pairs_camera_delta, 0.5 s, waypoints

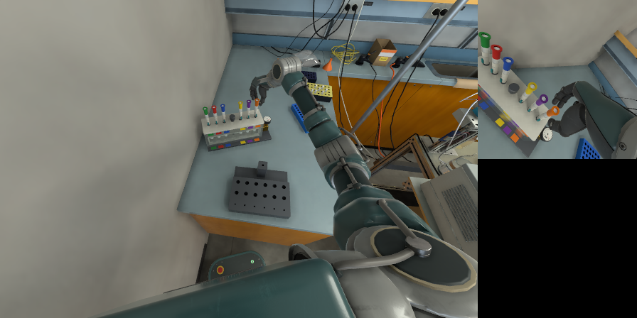R 84 -262 763, -2 51 86, -48 -76 43, 30, tips 15 24 124, 24 69 125, 7 69 125, -10 41 65, -22 40 58. Base. Head -13 58. Camera 736, 0 -53 -85

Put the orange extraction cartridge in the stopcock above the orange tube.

position x=+64 y=-49 z=-48 grip=-1 thumb thumb_x=+0 thumb_y=+0 thumb_z=+0 index index_x=+0 index_y=+0 index_z=+0 middle middle_x=+0 middle_y=+0 middle_z=+0 ring ring_x=+0 ring_y=+0 ring_z=+1 little little_x=+1 little_y=-1 little_z=+2 | base forward=+0 left=+0 turn_left=+0.0 | head pan=-0.1 tilt=+0.0
